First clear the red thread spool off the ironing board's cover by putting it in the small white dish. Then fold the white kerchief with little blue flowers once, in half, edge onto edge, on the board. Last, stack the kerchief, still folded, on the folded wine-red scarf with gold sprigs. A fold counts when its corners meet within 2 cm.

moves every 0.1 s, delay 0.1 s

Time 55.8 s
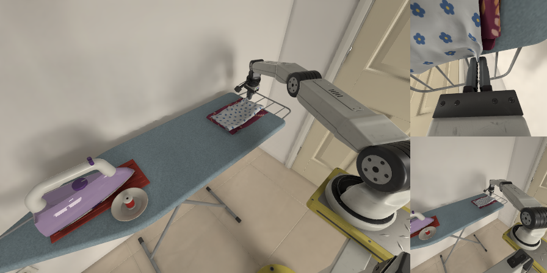C543 R561644476500598518436486575003

R500504500500500500515
R500504500
R500501501
hold
hold
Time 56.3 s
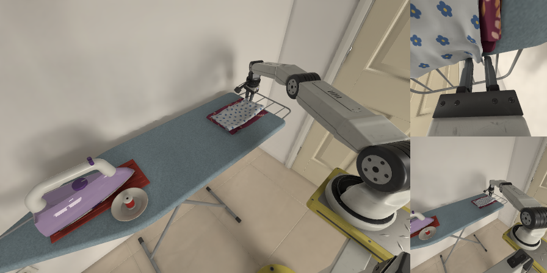C543 R561645476500598518436486575018

hold
R505498503502500501500
R510495507505501503516
R514490509506502503500
R515486508505502502521
R514484506
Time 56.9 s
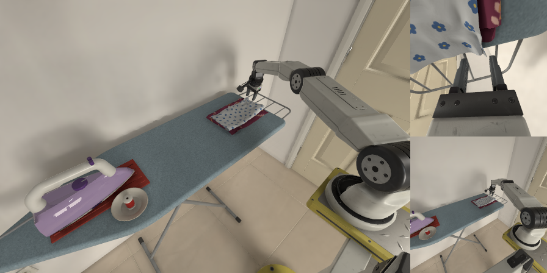C543 R564643478497597523437480575034

R511486504501501500500
R506491502500501500500
hold
hold
hold
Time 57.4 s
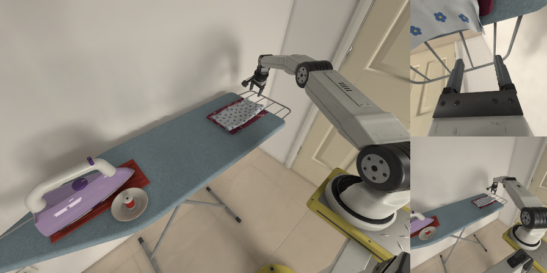C543 R569638480497597526439478576050

R492502498500499496489
R484504497500499493478
R480506497499499491500
R483505497499499492500
R490503498
hold
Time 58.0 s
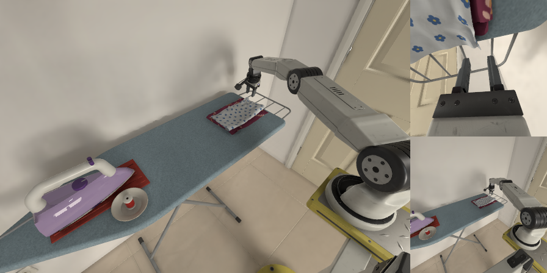C543 R562640479507597525436485575028

hold
hold
R500505500
R500509500
R500512501
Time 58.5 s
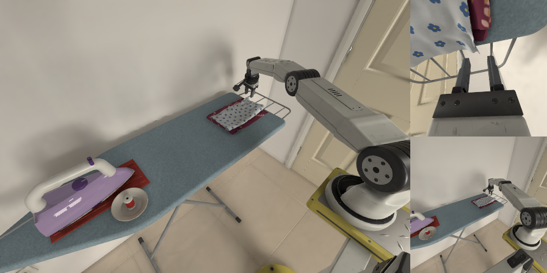C543 R561641479508597525435486575028

R500510501
R501507500
hold
hold
R500500500500500499472
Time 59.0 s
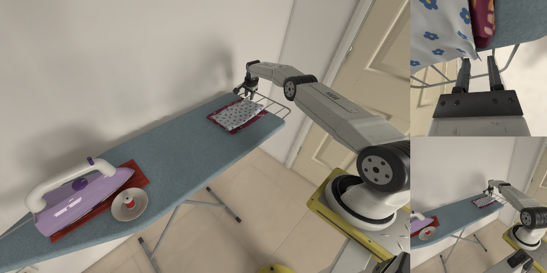C543 R561644479508597525435486575028

hold
hold
hold
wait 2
R501497499
R502495497
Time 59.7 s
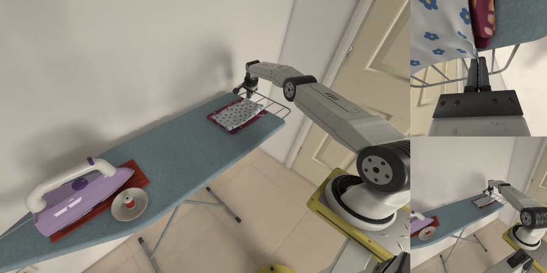C543 R561644479509597525435487575001

R504496494
R505499491
R506501490
R505501491
R503501494
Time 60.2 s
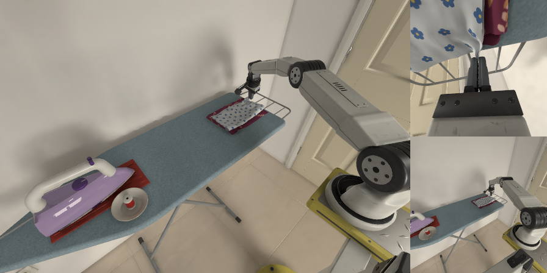C543 R563643475509596525435487575001

hold
hold
hold
R500500500500500500515
hold
hold
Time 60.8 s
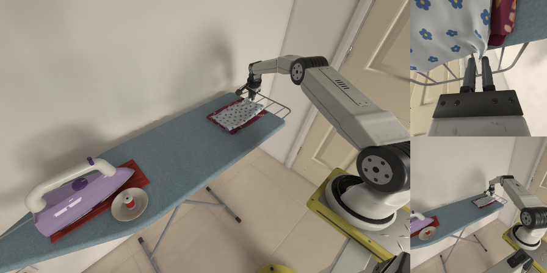C543 R564643474509596525435487575016

hold
R503499502
R508497506
R511493510500500503521
R510489511500501507500
R508488510500501508526
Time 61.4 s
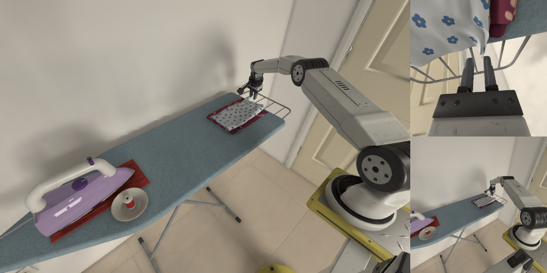C543 R567642477507597525435486575024

R506490507500501508500
R503493504500501506500
hold
hold
hold
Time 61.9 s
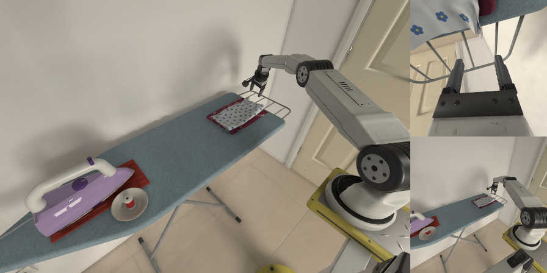C543 R569638480497597525439478576050

R493502497499499496492
R486504494498499491486
R483504493498499489500
R485504494499499491500
R491502496499499495500
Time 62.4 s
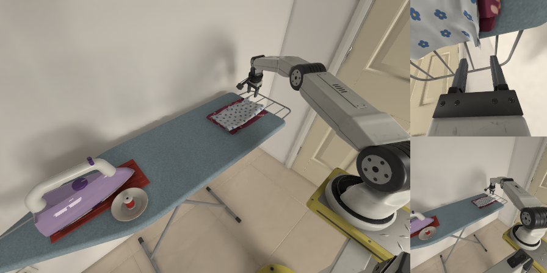C543 R564639478508597523436487576036

hold
hold
hold
R501488498
R501475495500501500507
R502463489498505501500
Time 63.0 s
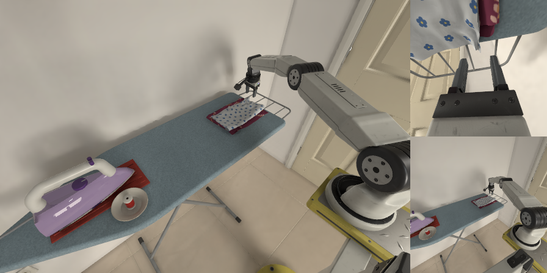C543 R563636476510597522435490575036

R503460482494509503512
R504461477492512504500
R505466473491515505509
R504470473491515506500
R504472475491514507505
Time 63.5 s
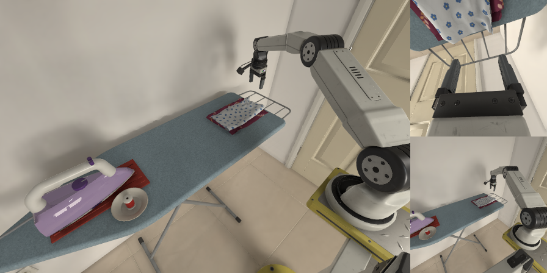C543 R564617465507599509452495587063

R502478480493511506500
R502484486495508504500
R501492493
R501497498499502500500
hold
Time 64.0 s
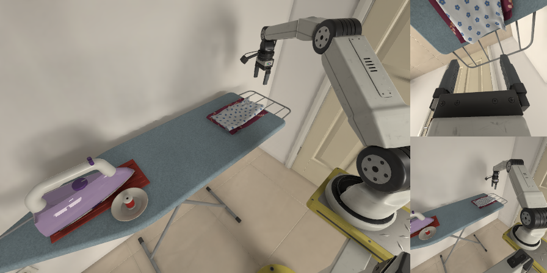C543 R565608458500600500465500594068

R500500500500500500500
hold
hold
hold
hold
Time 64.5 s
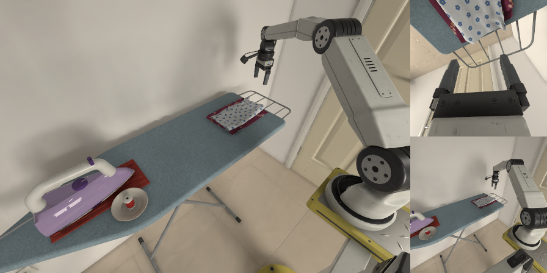C543 R565608458500600500466500594068

hold
hold
hold
hold
hold
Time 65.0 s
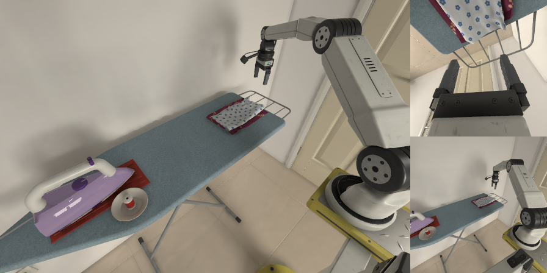C543 R565608458500600500466500594068

done
